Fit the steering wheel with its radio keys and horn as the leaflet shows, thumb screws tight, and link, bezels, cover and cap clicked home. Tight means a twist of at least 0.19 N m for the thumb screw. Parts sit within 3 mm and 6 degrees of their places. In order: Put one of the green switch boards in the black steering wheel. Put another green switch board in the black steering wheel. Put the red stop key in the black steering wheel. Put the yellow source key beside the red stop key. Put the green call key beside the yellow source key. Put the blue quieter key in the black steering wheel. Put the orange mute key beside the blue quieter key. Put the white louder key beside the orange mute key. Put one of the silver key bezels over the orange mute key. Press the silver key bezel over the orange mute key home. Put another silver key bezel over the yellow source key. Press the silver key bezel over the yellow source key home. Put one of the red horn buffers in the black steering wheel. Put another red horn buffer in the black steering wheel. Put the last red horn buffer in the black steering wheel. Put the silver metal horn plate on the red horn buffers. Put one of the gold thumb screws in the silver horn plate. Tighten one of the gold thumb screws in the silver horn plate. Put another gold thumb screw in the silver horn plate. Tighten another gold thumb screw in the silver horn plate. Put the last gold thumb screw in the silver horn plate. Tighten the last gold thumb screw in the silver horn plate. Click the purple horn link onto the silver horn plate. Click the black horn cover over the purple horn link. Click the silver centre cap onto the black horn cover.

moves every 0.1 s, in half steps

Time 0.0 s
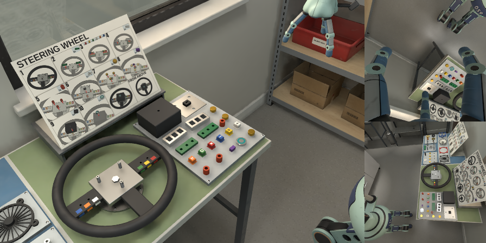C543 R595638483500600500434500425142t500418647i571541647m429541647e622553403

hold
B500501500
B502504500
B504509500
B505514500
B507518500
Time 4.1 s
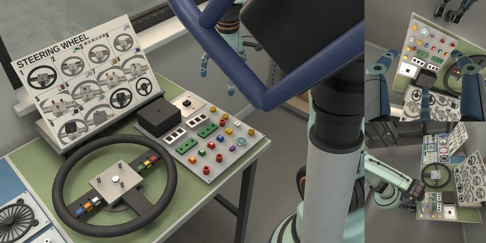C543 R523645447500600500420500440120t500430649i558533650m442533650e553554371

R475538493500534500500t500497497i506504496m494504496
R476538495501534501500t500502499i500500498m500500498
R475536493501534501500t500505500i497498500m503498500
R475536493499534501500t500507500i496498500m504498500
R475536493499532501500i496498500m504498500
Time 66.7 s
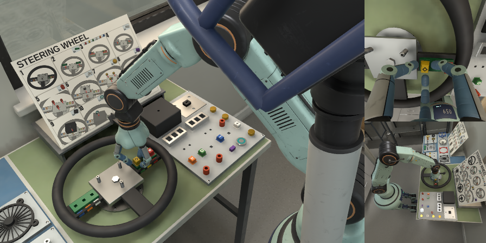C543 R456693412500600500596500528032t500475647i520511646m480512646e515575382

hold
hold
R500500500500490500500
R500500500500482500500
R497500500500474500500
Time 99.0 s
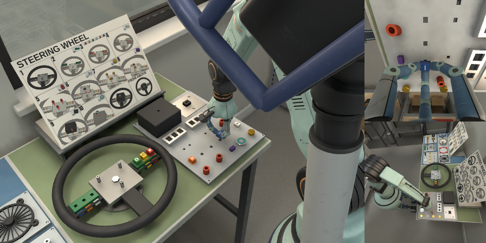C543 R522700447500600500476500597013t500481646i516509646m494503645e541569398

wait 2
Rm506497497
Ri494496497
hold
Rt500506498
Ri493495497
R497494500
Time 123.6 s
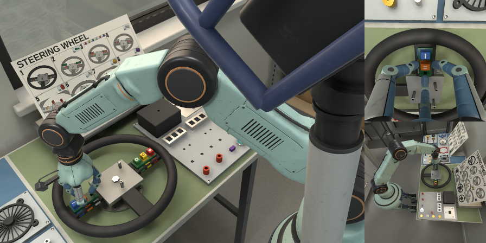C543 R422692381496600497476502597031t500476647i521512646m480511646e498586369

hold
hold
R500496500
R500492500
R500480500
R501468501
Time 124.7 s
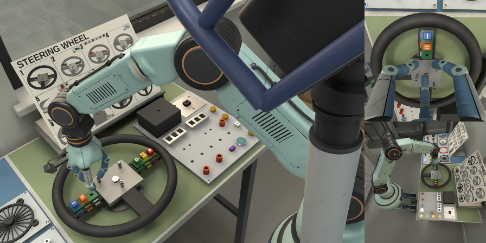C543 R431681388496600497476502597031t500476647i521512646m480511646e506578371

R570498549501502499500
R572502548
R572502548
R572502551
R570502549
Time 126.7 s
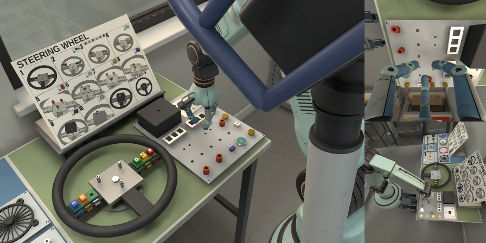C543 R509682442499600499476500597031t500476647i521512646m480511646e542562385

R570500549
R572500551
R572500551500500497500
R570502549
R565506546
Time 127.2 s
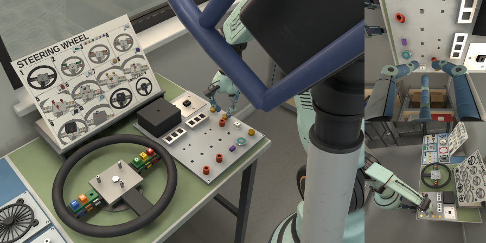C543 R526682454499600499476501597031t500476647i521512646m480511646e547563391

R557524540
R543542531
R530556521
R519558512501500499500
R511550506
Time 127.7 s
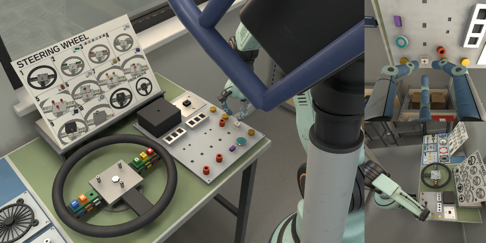C543 R537695462500600499476501597031t500476647i521512646m480511646e548569402

R508540506
R507528504
R504518502
hold
R500502500
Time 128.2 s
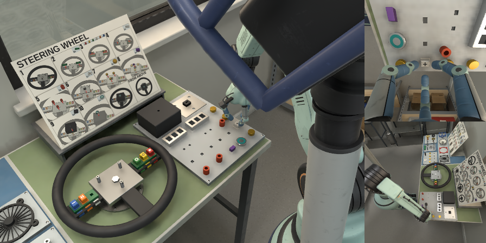C543 R538700463500600500476500597031t500476647i521512646m480511646e548572406

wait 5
R499504499
R499508499
R500510500
R500512500
R500514500
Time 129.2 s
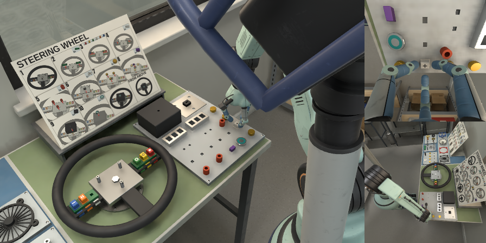C543 R538702463500600500476500597031t500476647i521512646m480511646e548573407

R500512500
R500510500
R500508500
R500506500
R500506500
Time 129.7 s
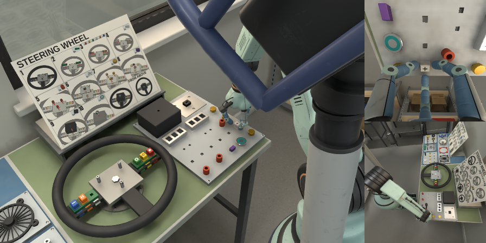C543 R538705463500600500476500597031t500476647i521512646m480511646e547575409

hold
hold
hold
Rt500506499i496498500m504498500
hold
Rt500505500i496498500
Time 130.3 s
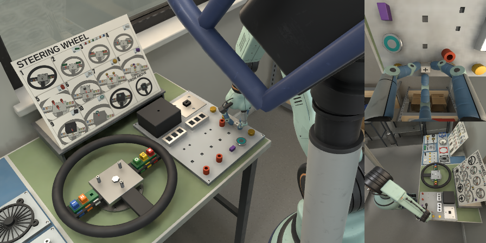C543 R538705463500600500476500597024t500481646i518511646m483510646e547575409

Rt500504500i496498500m504498500
Rt500499500i500499500
Ri501500500m504498501
Rm504498501
Rm504498500
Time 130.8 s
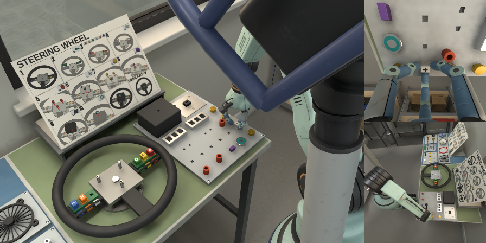C543 R538705463500600500476500597021t500480647i518510647m487508647e547575409

Rm505497500
Rm505497499
Rm505497500
Rm505497500
Rt500503499i496497498m504498497
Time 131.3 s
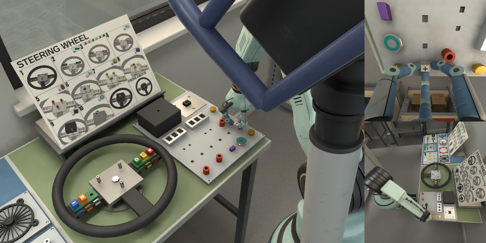C543 R538705463500600500476500597017t500480646i518510647m492505648e547575409

Ri495497498m504498497
hold
Rt500503499m504498498
Rt500504498i495497498m504497497
hold
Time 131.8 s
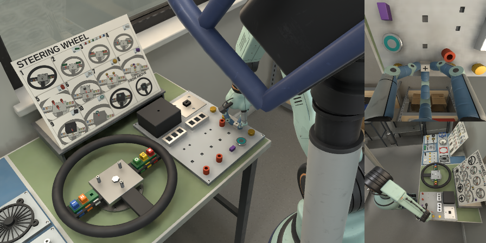C543 R538705463500600500476500597015t500481646i516510646m493504646e547575409

hold
R500498500t500503499m504498498
R500494500
R500486500
R500478500
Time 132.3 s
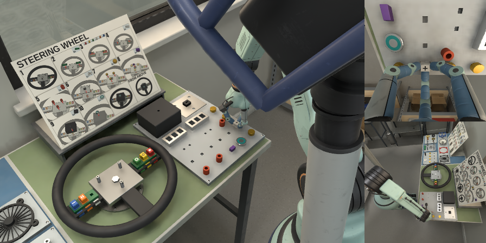C543 R538704463500600500476500597014t500481646i516509646m493504646e547574408

R499470499
R497464497
R496456496
R493448496
R493442496
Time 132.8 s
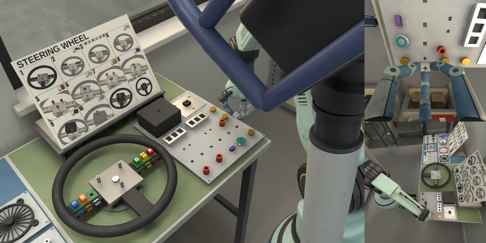C543 R537693462500600500476500597014t500481646i516509646m493504646e549569401

R489438494m503499499
R478442485
R466452475
R448472464
R432490457t500504498m503498498
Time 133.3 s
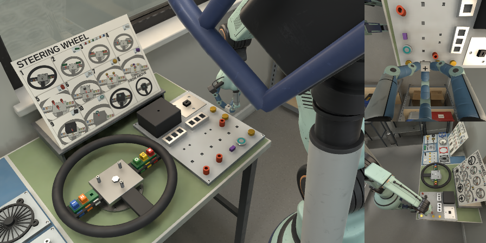C543 R528680455500600500476500597014t500481646i516510646m493504646e548563391

R428500452
R425500449499500501500
R427500448
R425500449t500504498i494495497m504498498
R425500449t500505498m505497497
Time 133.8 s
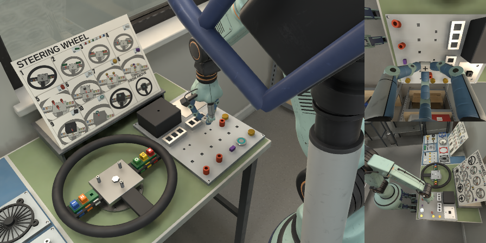C543 R507680441500600500476500597014t500482645i516510646m493504646e543561385

R427498451497500503500m504498498
R427498451m505497498
R427500451i493495496
R425500449i494496497m504498498
R425500449i493495496
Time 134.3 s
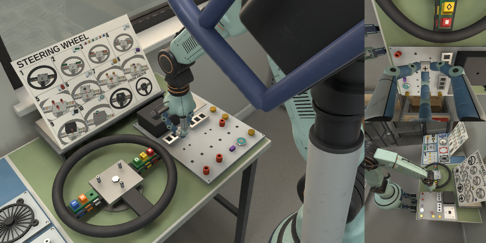C543 R487680428500600499476501597014t500482646i516509646m493504646e537562381

R427500448i495496497
R425500449498500504500i494495497
R427500451i495496498
R427500453i494495497
R425500452t500506498m505497497
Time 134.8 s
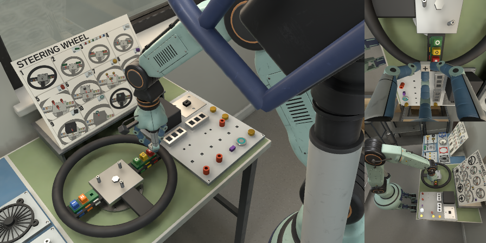C543 R467680414498600499476501597014t500482645i516509646m493504646e529565378

R425500449t500503499i496496498m503498499
R426500446499500501500
R424500448
R425500449t500504498i495496497
R428500449497500503500
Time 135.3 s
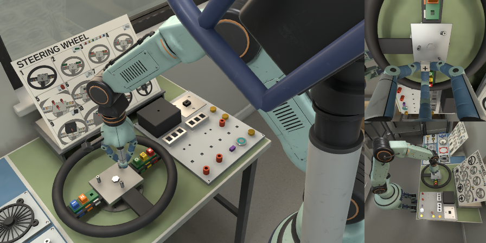C543 R447679400498600498476501597014t500481646i516509646m493504647e518570375

R428498449i495496498m503499498
R431500452i495496498
R437502455i496496498
R442504461
R457512472
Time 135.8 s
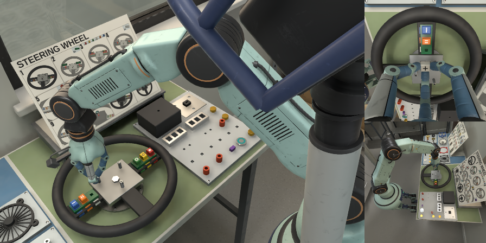C543 R429680388498600497476502597014t500482646i516509646m493504646e507577372

R474522481
R486528491
R493532496
R496530498
R499524499
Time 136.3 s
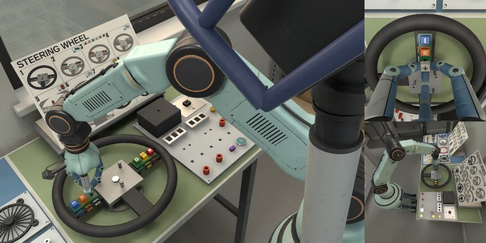C543 R426687386497600497476502597014t500482646i516509646m493504646e502582371

R500516500
R500508500
R500504500
hold
R500500500
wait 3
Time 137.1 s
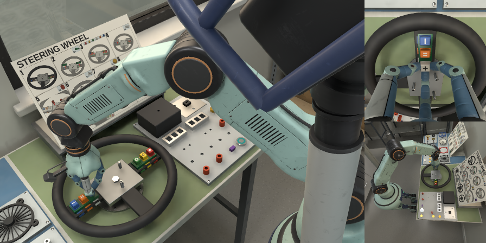C543 R426689386497600497476502597014t500482645i516509646m493504646e502583371

hold
R500500500498500504500
R501502501498502507500
R501504501
R500506500
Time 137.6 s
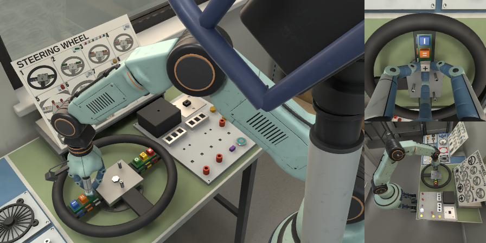C543 R426690386494600496477502597014t500482645i516509646m493504646e503582372

hold
R500506500
R500506500
R500506500
R500504500
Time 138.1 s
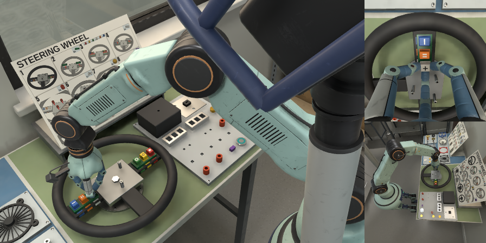C543 R426691386494600496477502597014t500482645i516509646m493504646e502583372

R500504500
R500504500i495497497m503498498
R500504500
R500506500
hold
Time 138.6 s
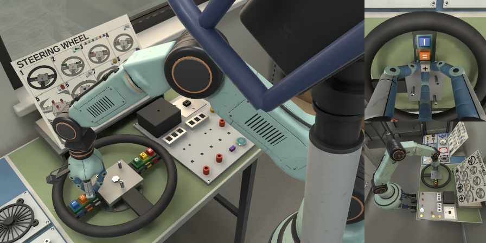C543 R426693386494600496477502597014t500482645i516510645m493504646e502583372

R500502500
hold
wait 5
Rt500502499i498498499m502499499
Rt500499500i499500500m501500500
Rt500498500i502501500m498501500
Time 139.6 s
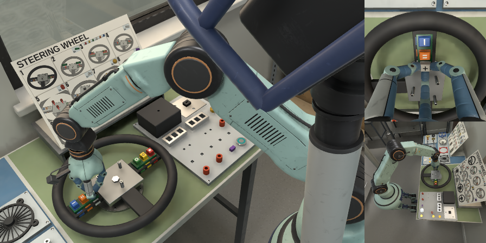C543 R426693386494600496477502597015t500481646i516510646m493504646e501583372

Rt500496500i504502500m496502500
Rt500496500i504502500m496502500
Rm494503500
Rt500500501i500500501m490506500
Ri500500501
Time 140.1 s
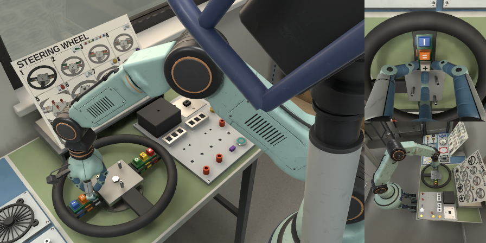C543 R426693386494600496477502597025t500477646i520512646m486507646e501583372

Rt500500501m493504501
R500498500
R500496500
R500494500
hold
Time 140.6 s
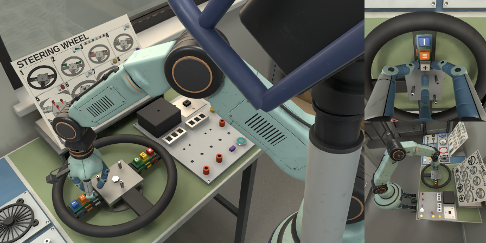C543 R426692386494600496477502597030t500477647i520512647m480511647e502583372

R500498500
hold
hold
R500496500
R500490500
R500480500
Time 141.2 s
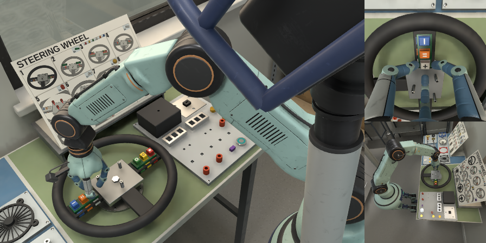C543 R426690386494600496477502597030t500477647i520512647m480511647e502582372

R501470501
R504460504
R511458512t500495500i505502500m495503500
R529470531499506499500t500483500i515508500m485509500
R548484548500512497500t500482500i516509500m485509500
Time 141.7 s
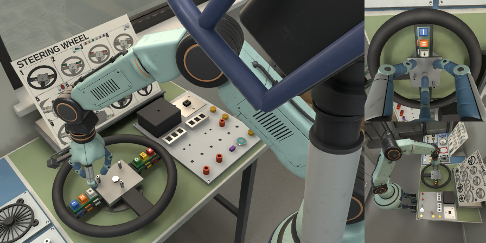C543 R431681391494600496480503598049t500467647i528516647m472516647e507578372

R559494560501514499500
R560500562501514499500
R560500562500514497500
R559500560500514497500
R561500563500516497500
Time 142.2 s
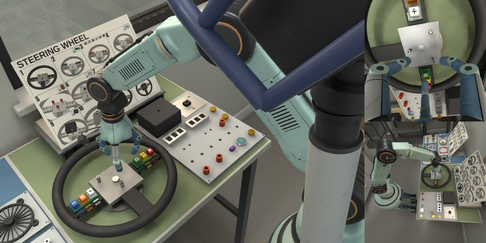C543 R447681407495600497493502600068t500458647i536521647m464520647e516572378

R561500563500514497500
R560500564503514497500
R560500564503514497500
R561500563500514497500
R560500562500514497500
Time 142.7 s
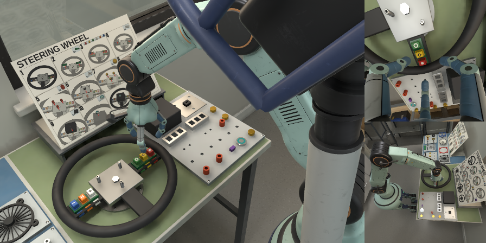C543 R464681425496600498507502600068t500458647i536521647m464520647e524569383

R559500563500514497500
R559500563500514497500
R561500563503514497500
R561500563503514497500
R560498562500514497500
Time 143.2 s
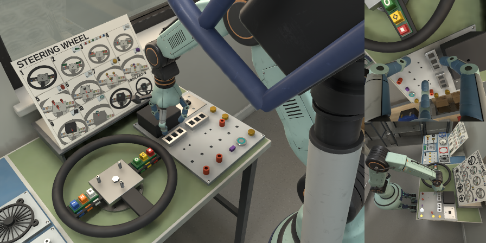C543 R479681440498600499519501598068t500458647i536521647m464520647e530569389

R559498560500514497500
R561500563501516499500
R561502563501516499500
R559502560503514497500
R557508559502512496500
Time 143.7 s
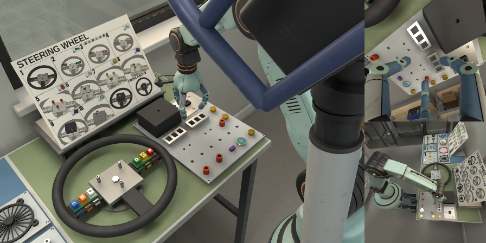C543 R495681457499600500532501595068t500458647i536521647m464520647e535570396

R546526547500510497500
R534544537
R526558525
R515560516503502500500
R510552510
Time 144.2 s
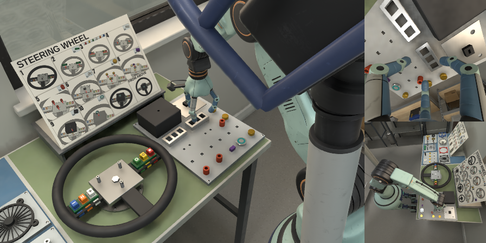C543 R504694466500600500537500593068t500458647i536521647m464521647e535577405

R507540507500500500500
R506526503
R503518503
R501508501
hold
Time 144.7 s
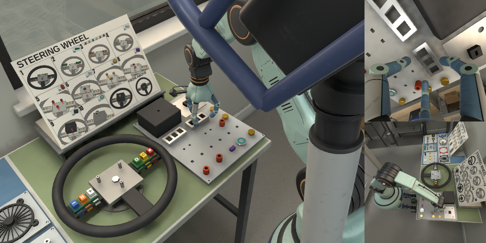C543 R505700467500600500537500593068t500458647i536521647m464521647e534580408

hold
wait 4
R499502501500496500500
R499506501500492500500
R499510501500492500500
R497510503500492500500
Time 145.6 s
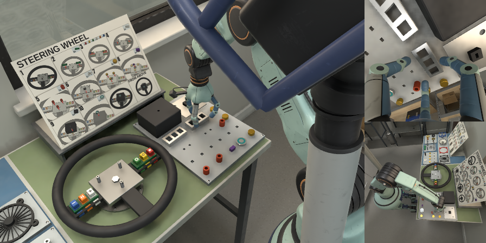C543 R505701468500600500533500594068t500458647i536521647m464521647e533581409

R499512501
R499512501
R500514500
R500514500
R500512500
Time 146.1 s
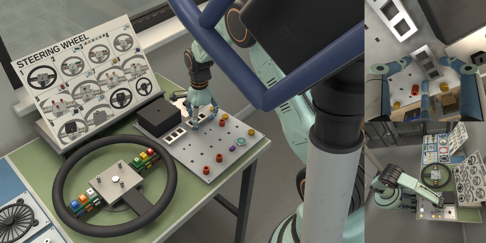C543 R505704468500600500531500595068t500458647i536521647m464521647e533583410

R500508500
R500506500
R500506500
hold
hold
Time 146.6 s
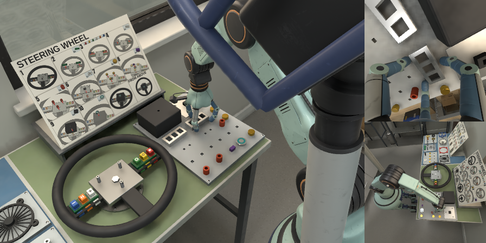C543 R505706468500600500531500595068t500458647i536521647m464521647e532584411

hold
Rt500505500i495497500m505498500
hold
Rt500506500m505497500
Rt500506500i495497500m505497500
Rt500506500i495497500m505497500
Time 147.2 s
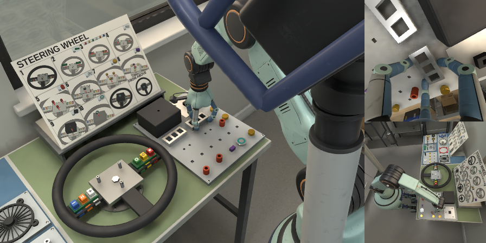C543 R505706468500600500531500595055t500465647i532518647m470517647e532584411

Rt500506500i499500500m505497500
Rt500502499i496498499m503499499
Rt500504498i491495497m507497497
Rt500505498i488493496m508497497
hold
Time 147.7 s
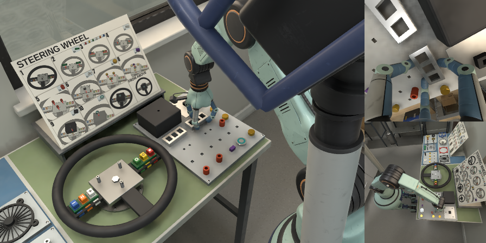C543 R505706468500600500531500595049t500468646i531518647m473514646e532584411

Rt500506499i489493497m507499499
Ri490493498m507500499
hold
Ri490493497
hold
Rm507501499
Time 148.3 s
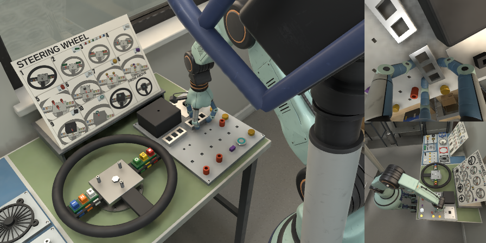C543 R505706468500600500531500595048t500470646i531518647m474514646e532584411

hold
hold
Rt500503499m507502498
hold
hold
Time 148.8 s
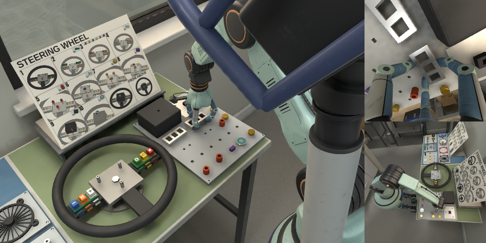C543 R505706468500600500531500595048t500470646i532518647m475515646e532584411

R500498500t500504499i488494497m505497498
R500494500
R500492500
R500490500
R500488500
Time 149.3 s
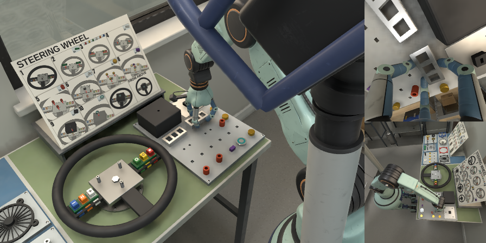C543 R505704468500600500531500595046t500470646i531519647m475512645e533583410

R500488500t500504498i491492497m505501499
R500488500
R500488500
R500488500
R500490500i491491497m505502499
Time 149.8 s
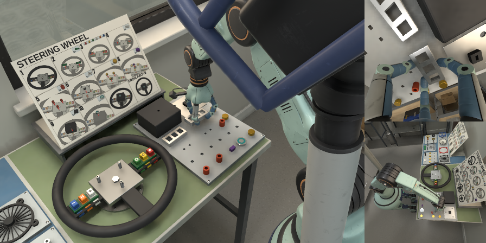C543 R505701468500600500531500595046t500470646i531518647m476512645e533581409

hold
hold
hold
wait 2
Rm504503500
hold
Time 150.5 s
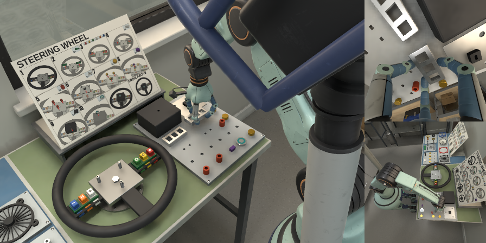C543 R505701468500600500531500595046t500470646i532517647m476512645e533581409

hold
R500494500
R500486500
R499476499
R497470497
